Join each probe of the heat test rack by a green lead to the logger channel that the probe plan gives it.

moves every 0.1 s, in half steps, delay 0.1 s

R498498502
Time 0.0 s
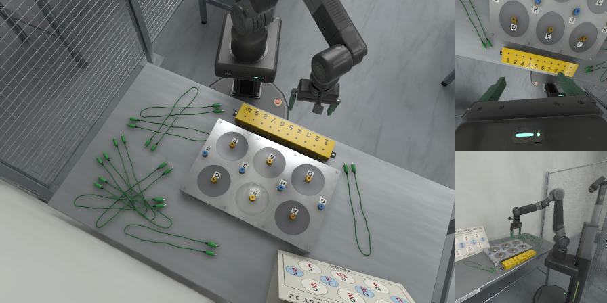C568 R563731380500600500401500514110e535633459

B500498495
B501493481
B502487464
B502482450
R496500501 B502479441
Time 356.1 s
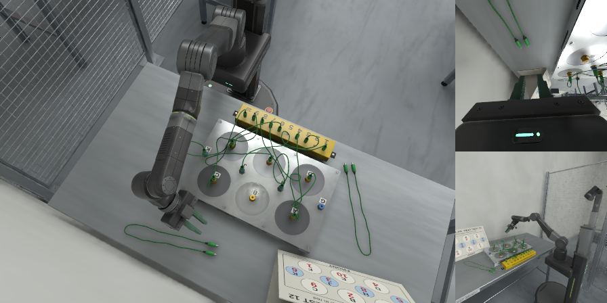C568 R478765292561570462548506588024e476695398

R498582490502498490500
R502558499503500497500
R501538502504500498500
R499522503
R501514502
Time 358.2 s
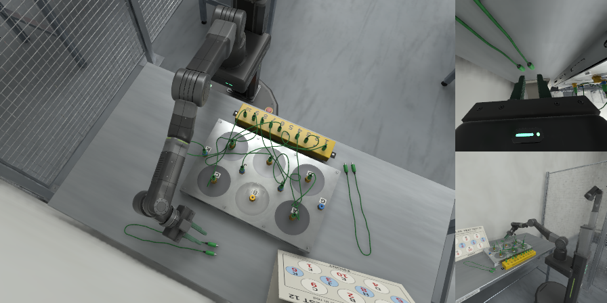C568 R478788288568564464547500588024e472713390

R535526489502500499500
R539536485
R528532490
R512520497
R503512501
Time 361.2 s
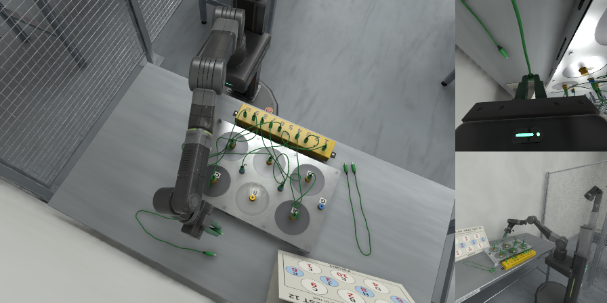C568 R491777294553582478538500593012e484701393

R529494535518490540500
R526494534516490541500
R526494534516492541500
R526496534515492544500
R525496532515492544500
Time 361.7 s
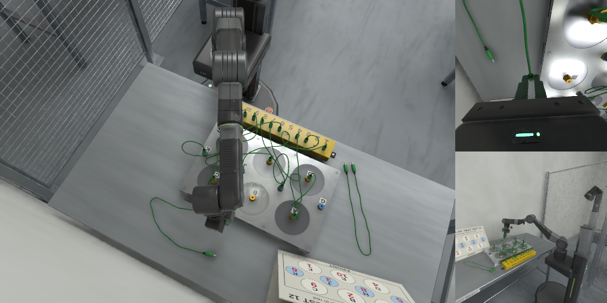C568 R500775304515599497529498596012e503696395

R525496531512494543500
R523498531511494543500
R523496531509492544500
R524494529509492544500
R524496529509494544500
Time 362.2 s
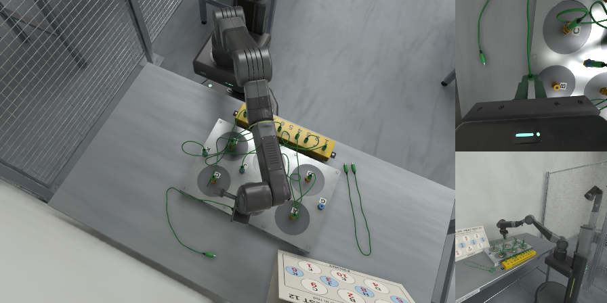C568 R506774311477597507524499597012e516696397

R524496529506494543500
R526494530504492542500
R530494533505490540500
R537502534505490531500
R540506535506490519500
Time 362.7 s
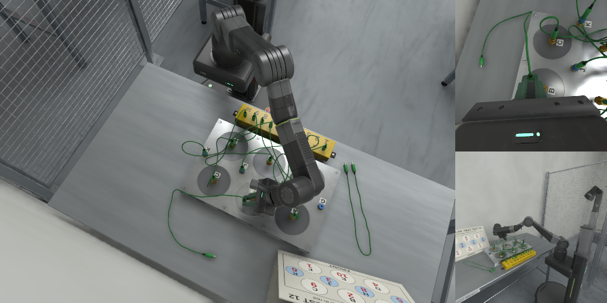C568 R515774319440579508515501599012e533698400

R530506528506492508500
R520506520505496502500
R512504512503498501500
R505502506
R502500504
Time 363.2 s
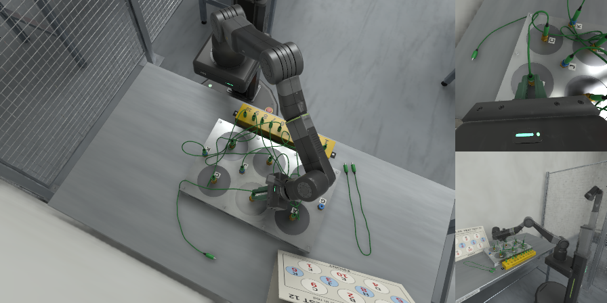C568 R521776323435576508511498599012e537698401

R502500504502500499500
hold
hold
hold
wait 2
R497504503496500500500
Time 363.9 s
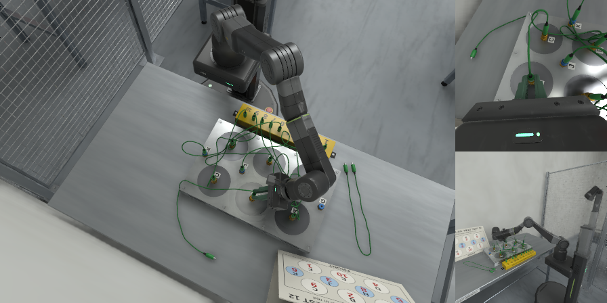C568 R521776324436576509511497599012e537699401

R497510503494500501500
R497510503
R498508501
R499508503
R499508503
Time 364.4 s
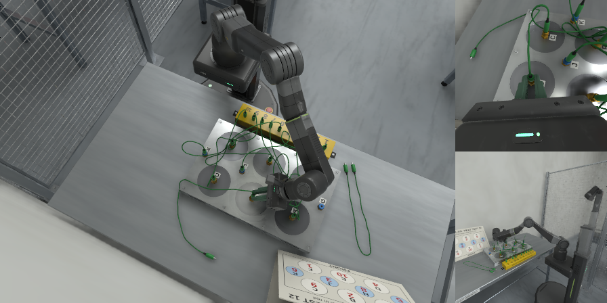C568 R521779323436576507511500599012e537698401

R499510503
R499516503
R499520503
R499522503
R499520503
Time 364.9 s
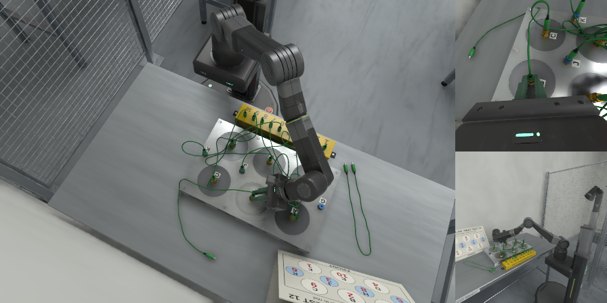C568 R521782324435575507511500599012e538700400

hold
R499504503
R499498503
R499496503
hold
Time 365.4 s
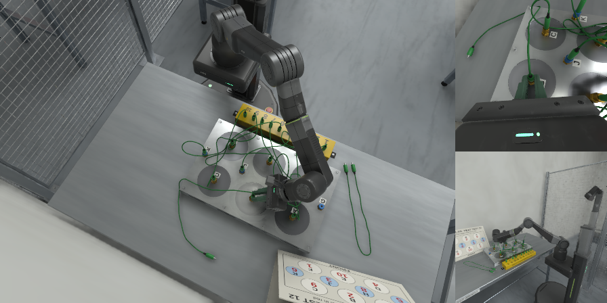C568 R521782324435576507511500599012e538700401

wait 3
R499494503
hold
hold
R499494503500500500513
hold
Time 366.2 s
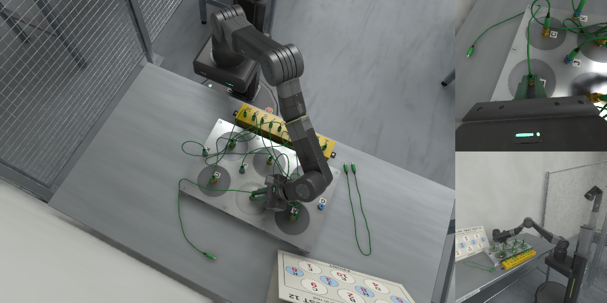C568 R521782324436576507511500599012e537699401

hold
hold
hold
hold
R509488500497498499500
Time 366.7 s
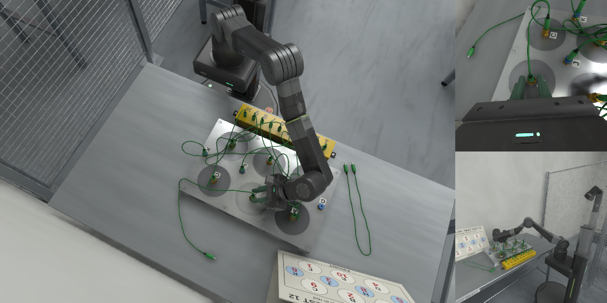C568 R521781324436576507511500599025e537699401

R524464500492496497500
R534436498490496491500
R533408496486496482500
R518404492485498472500
R497418488487504462500
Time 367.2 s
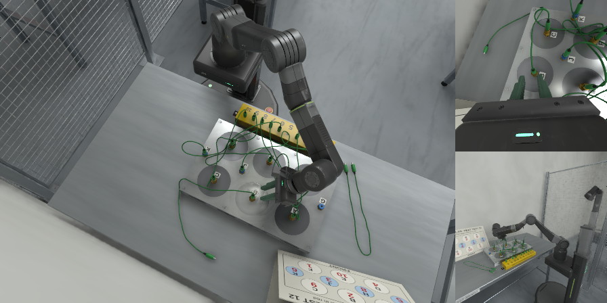C568 R528763322447584496508509599025e536687409

R475442478489508457500
R459462468489510457500
R450478461489512457500
R444486459489512457500
R442490458488512457500
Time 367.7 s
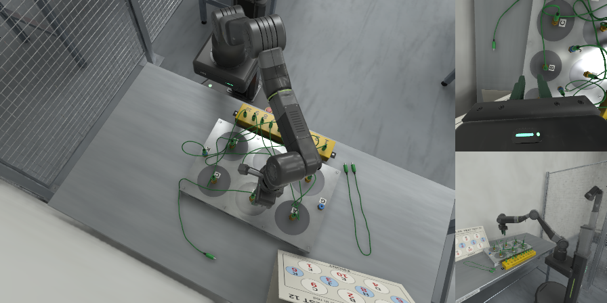C568 R519754314480598491521513597025e523680410

R441494456488512457500
R438498455486512458500
R435500452484512459500
R435502452482512460500
R434506451480512461500
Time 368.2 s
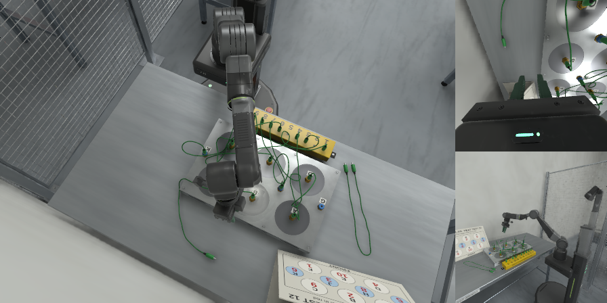C568 R501753300518596478538514591025e505682405

R434512451481514462500
R435518452481514462500
R439532453480514461500
R444546457482516460500
R452568467486516463500
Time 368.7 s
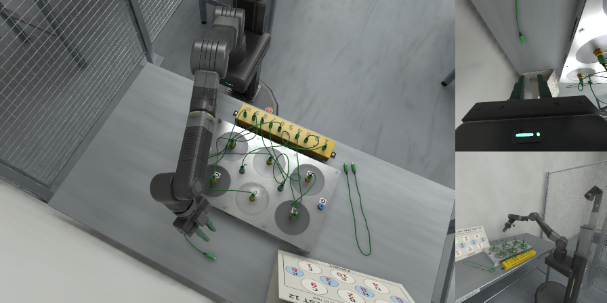C568 R484759286546578458555513583025e487690399

R464588474492514467500
R478592486497510473500
R491580495502506484500
R498558501504502494500
R499540503
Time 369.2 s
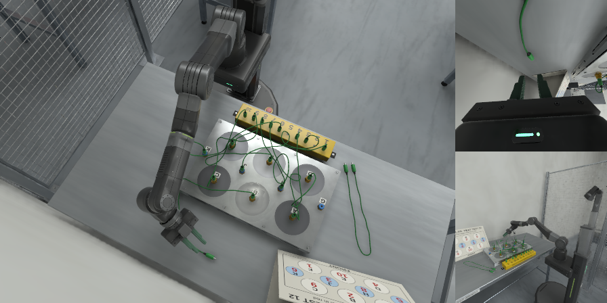C568 R477781281558564450565501576025e475706392

R499524503502500499500
R499512503
R499506503
hold
hold
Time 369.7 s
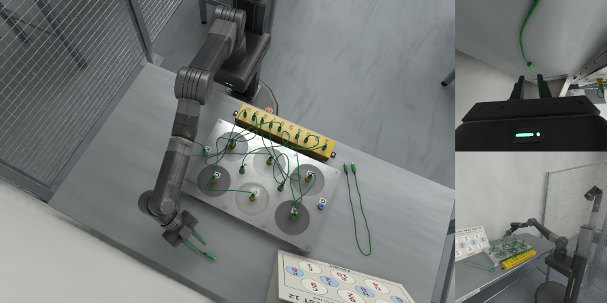C568 R477787281559564450564500576025e474711391

R502498504
hold
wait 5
R501500502
hold
hold
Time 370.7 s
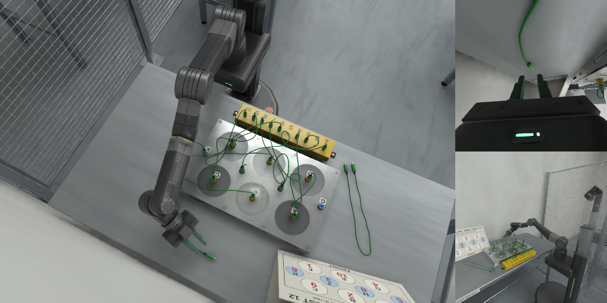C568 R477787281559564450565500576025e474711391

hold
R504500498500500500504
R508504494
R515510489
R519512485
R521516484501498502500
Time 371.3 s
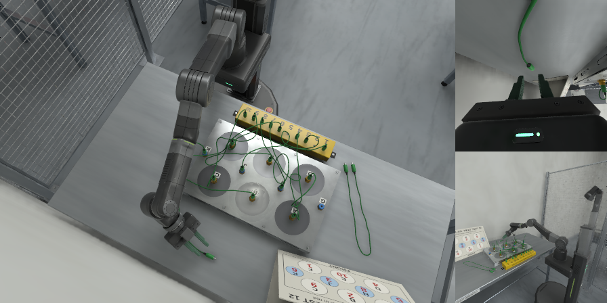C568 R479789279559564450565500576029e476714389

R519520485
R517522488
R512524492
R506516495
R504510498
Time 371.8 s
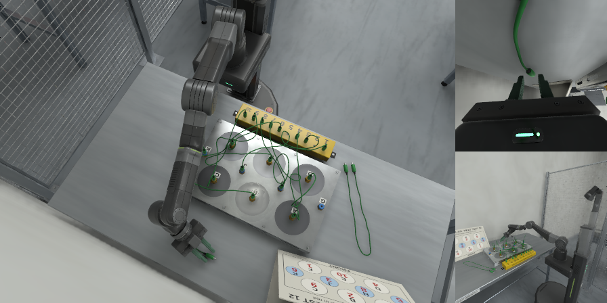C568 R483795275559565451564500577029e478721386

R501506502
hold
R499500503
R499500503500500500471
hold
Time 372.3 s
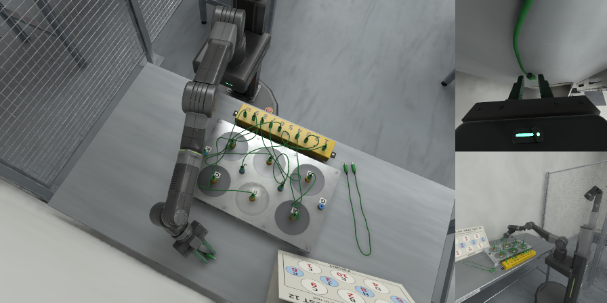C568 R484797274559565451564500577029e478722386

hold
hold
hold
hold
R502496504
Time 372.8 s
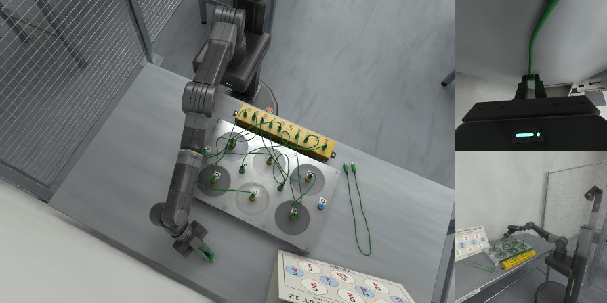C568 R484797274559565451564500577012e478723386

R500490504
R497484503
R493472508
R491462510
R490458511
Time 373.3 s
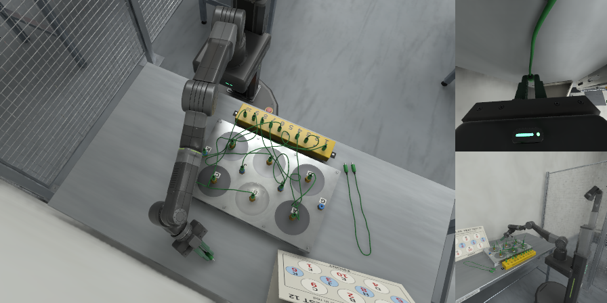C568 R483794275559565451564500577012e478720387

R491464509
R494480505
R499492503
hold
hold
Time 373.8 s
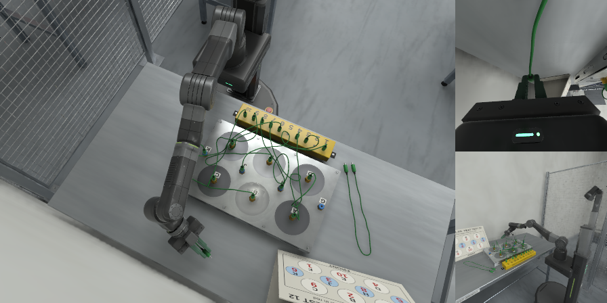C568 R482787276559565451564500577012e477715388

R503466507497500499500
R511432515496498502500
R523402527496496506500
R533388535495496509500
R538378540495494513500
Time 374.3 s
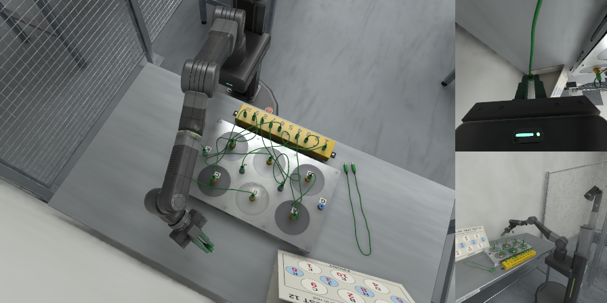C568 R485771280558565451563504578012e479704393

R539380544495494518500
R539384544495494522500
R540384546494494525500
R541384547491494528500
R541384547489494529500
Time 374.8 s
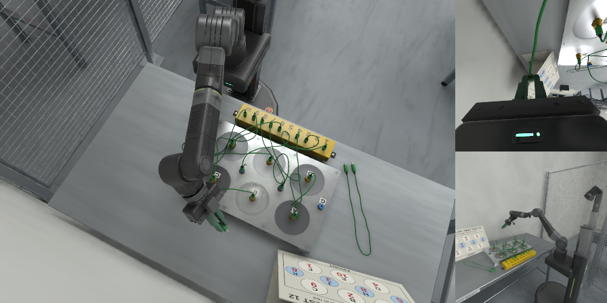C568 R496739292547572449556521580012e490678409

R541386547487494530500
R543388547486494528500
R546386549485494526500
R547388551484492527500
R549390555481492526500
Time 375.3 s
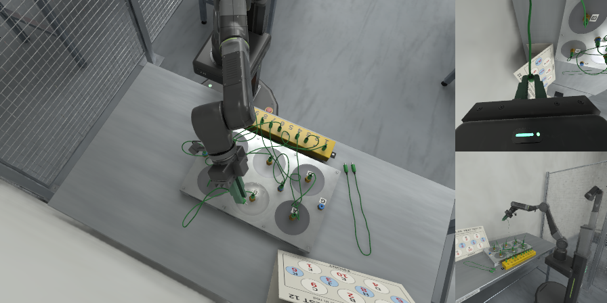C568 R509707305530575441542545579012e501660430

R552396558482492523500
R562404566482490523500
R570420574485488524500
R580450585489486525500
R585480591494482525500
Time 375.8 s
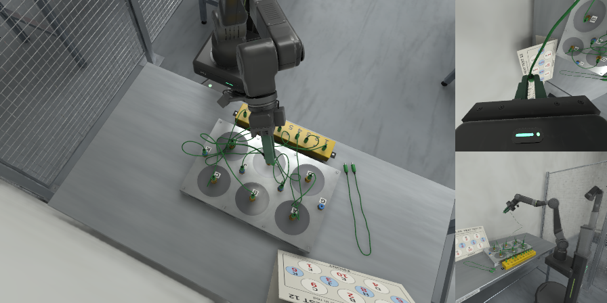C568 R527682322518571432521565573012e508650452

R585510593497480528500
R585532593501478528500
R582550590502476530500
R576562587501476532500
R572572582502474534500
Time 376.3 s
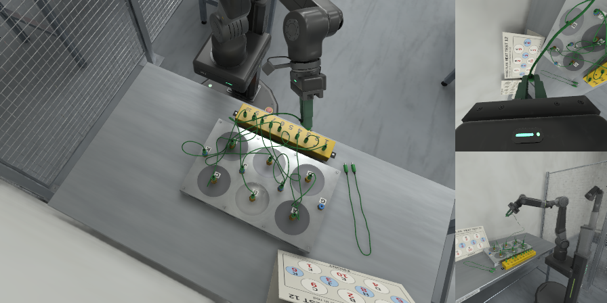C568 R553691350511574434483567573012e509645472

R569580576502474534500
R565588572501474537500
R559594568502472539500
R555598563502470539500
R551600560499470538500
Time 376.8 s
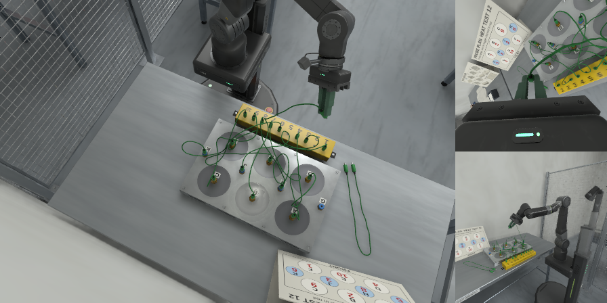C568 R569714367501577436446554565012e513645474

R550604559499470538500
R547608556500470539500
R544610550502470539500
R541612547503470536500
R530618537506476532500
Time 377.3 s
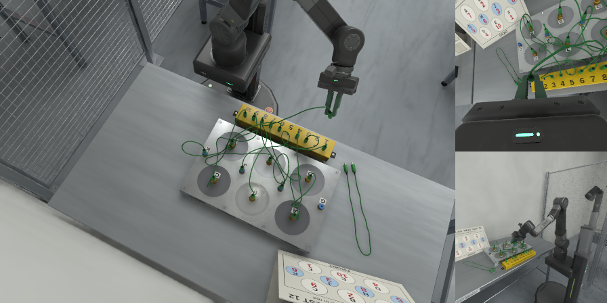C568 R583744382490575435415527544012e528649469

R517624523507484530500
R501628502509492529500
R486620484511500524500
R476588467508506514500
R473550459505510506500
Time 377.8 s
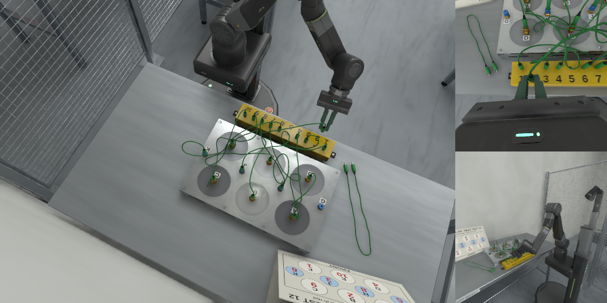C568 R585777384476576440407500537012e552662458

R477522462501510502500
R483506472499508498500
R488498483
R494496492
R496498495498502501500
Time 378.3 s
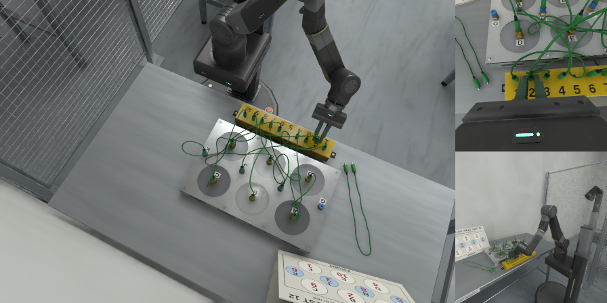C568 R581782376471576442410499543012e555667450

hold
hold
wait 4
R497500499
hold
hold
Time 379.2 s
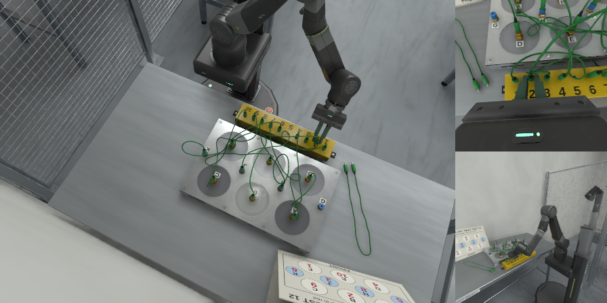C568 R580782375470576442410499544012e555667449

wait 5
R497502499501500497500
R497504499
R497504499
R498506501
R498508501
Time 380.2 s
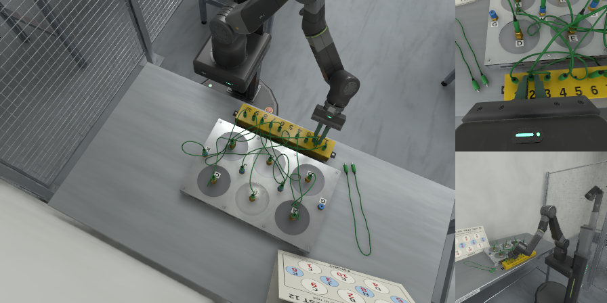C568 R580783375471576442410499544012e555668448

R500510500
R500512500
R498516501
R498520501
R498522501
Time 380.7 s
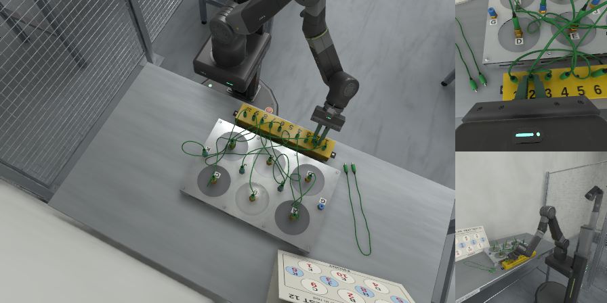C568 R580786375471576441410500544012e557669447

R498520501
R498514501
R498506501
R498498501
hold
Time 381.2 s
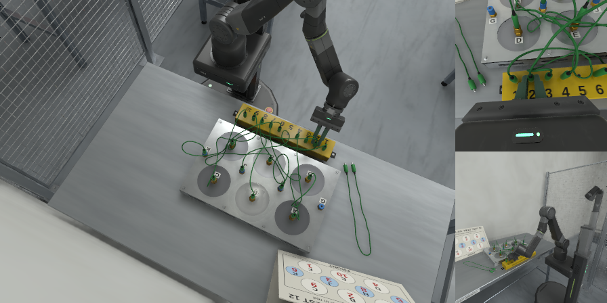C568 R580786375471576442410499544012e557670447

R498496501
hold
hold
R498496501500500500513
hold
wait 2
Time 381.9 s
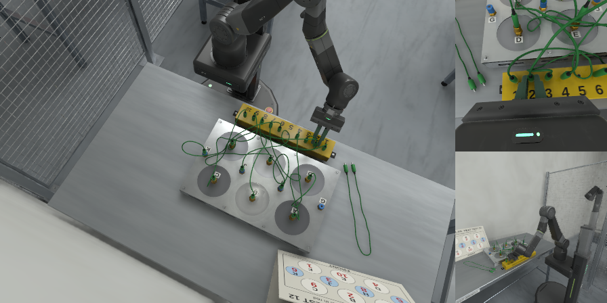C568 R580786375471577443410499544012e557669447

hold
hold
R501488506
R504464518
R493436518
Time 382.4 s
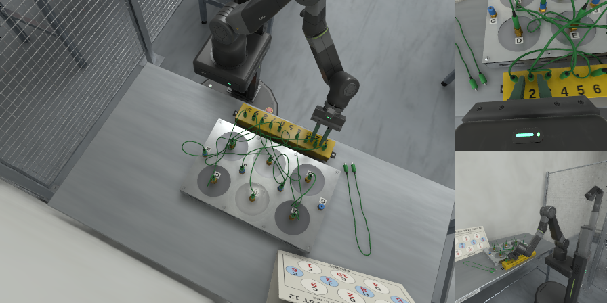C568 R581784376471577443410499544025e556669448

R473414508
R448410492500502500500
R425422479500506500500
R407440467500516500500
R398454462500526500500
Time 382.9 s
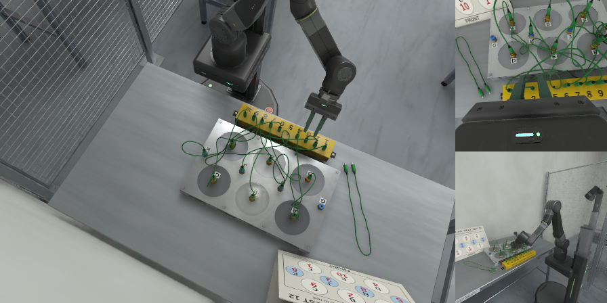C568 R565761374468577444413500549025e538655456

R395464461498532501500
R393472460498534501500
R390478459500534500500
R390484459501534502500
R390488459499534503500
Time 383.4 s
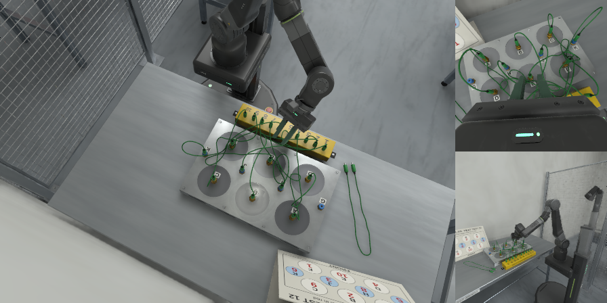C568 R535754363453577457432499573025e528654451

R390492459498534501500
R400494463498528501500
R419496470501520502500
R442498478500512500500
R463500486
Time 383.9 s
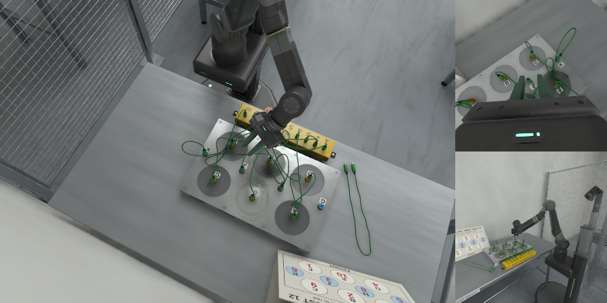C568 R512752354444577468450499586025e522655444

R480498494
hold
hold
hold
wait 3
R500500504
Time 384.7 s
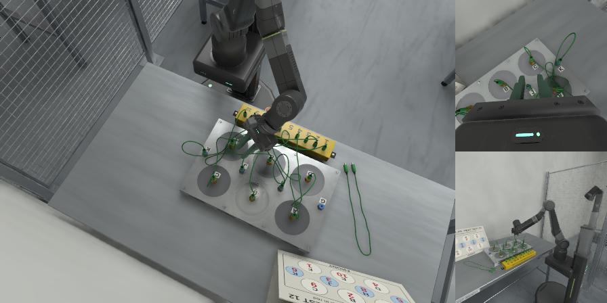C568 R509752352444577469450499587025e520655443

hold
R499498503
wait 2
B500503500
B500509500
B500516500
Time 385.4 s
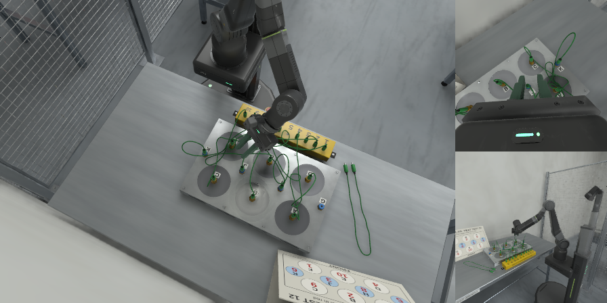C568 R509752353444577468450500587025e521655443

B500522500
B500528500
B500533500
B500539500
B500544500
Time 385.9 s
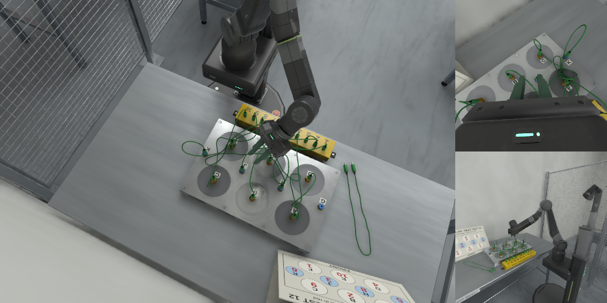C568 R523753346444577468450500587025e537655435

B500549500
B501553500
B501557500
B500561500
B500565500
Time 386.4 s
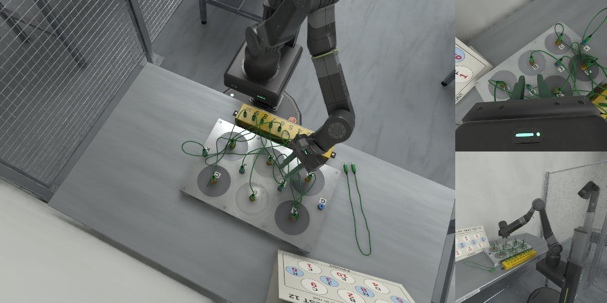C568 R549753333444577468450499587025e564655421

B500567500
B500569500
B500570500
B501571500
B501572500
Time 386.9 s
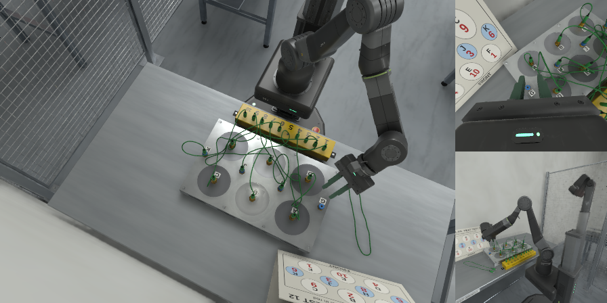C568 R583753316444577468450499587025e598655404

B500572500
B500570500
B500569500
B500568500
B500565500
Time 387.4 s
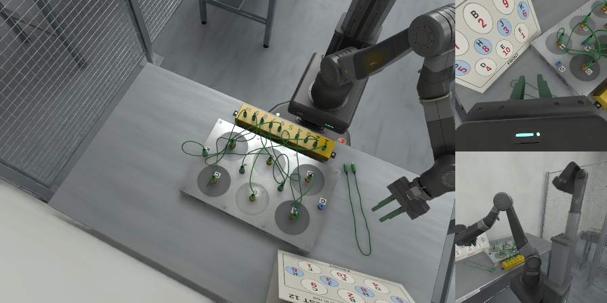C568 R618753298444577469450499587025e633655387

B501562500
B501559500
B500555500
B500550500
B500545500
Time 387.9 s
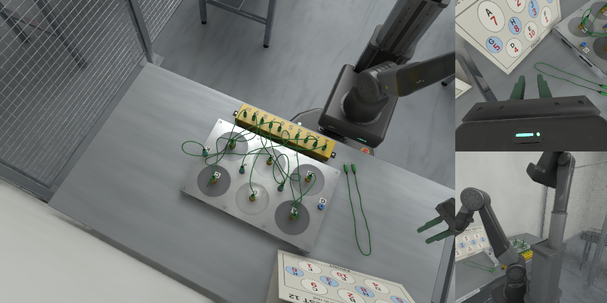C568 R648753284444577469450499587025e662655373

B500541500
B500536499
B500530499
B500523500
B500517501
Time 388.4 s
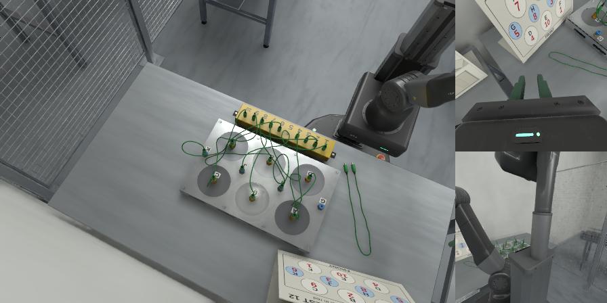C568 R665753275444577469451499587025e676655365

B500511500
B500505500
hold
hold
hold
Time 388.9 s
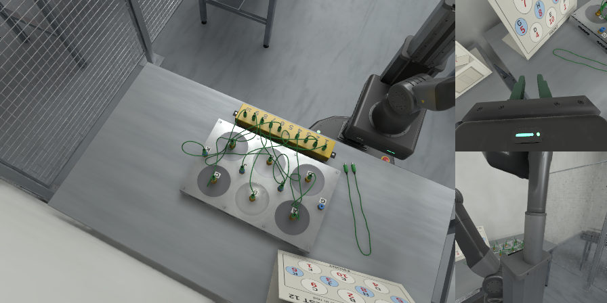C568 R670753273444577469450499587025e681655363

hold
R480494524503502501500
R456490548508500503500
R438490567518492505500
R433490576530486508500
